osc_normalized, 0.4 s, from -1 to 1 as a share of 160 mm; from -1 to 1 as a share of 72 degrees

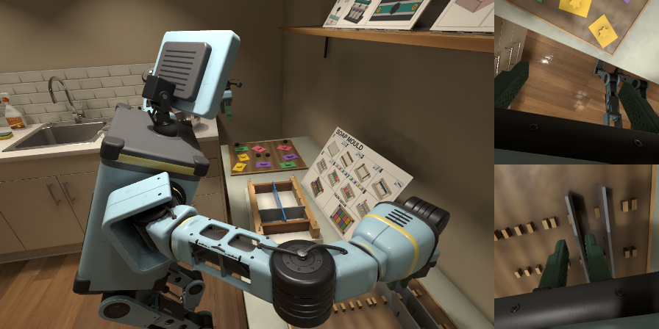R 570 -468 100, 0 0 -100, 98 -18 0, 22. L 397 447 281, 0 0 -100, 0 -100 0, 110. Base. Camera 117 -729 674, 26 83 -49, 94 -33 -4

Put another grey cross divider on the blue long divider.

[-0.003, 0.003, -0.124, 0.000, 0.000, 0.000, 0.60, 0.000, 0.000, 0.000, 0.000, 0.000, 0.000, -1.00, 0.000, 0.000, 0.000]
